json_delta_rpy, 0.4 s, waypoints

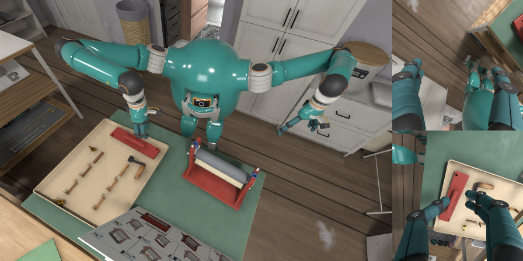R 387 -181 172, 0 0 -100, 99 13 0, 29, tips 0 -23 146, 12 23 147, -12 23 147. L 240 420 182, 0 0 -100, 42 -91 0, 126, tips 0 75 145, 12 -74 147, -12 -74 147. Base. Camera 777 82 782, -58 -9 -81, -21 98 5

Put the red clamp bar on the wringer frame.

{"right": {"position": {"x": -19.4, "y": -90.4, "z": -107.9}, "rotation": {"roll": -0.2, "pitch": 0.1, "yaw": -24.3}, "thumb": {"thumb_x": 0.0, "thumb_y": 0.3, "thumb_z": 0.1}, "index": {"index_x": 0.0, "index_y": -0.1, "index_z": 0.1}, "middle": {"middle_x": 0.0, "middle_y": 0.4, "middle_z": 0.1}}, "left": {"position": {"x": -0.1, "y": 0.1, "z": 0.1}}}
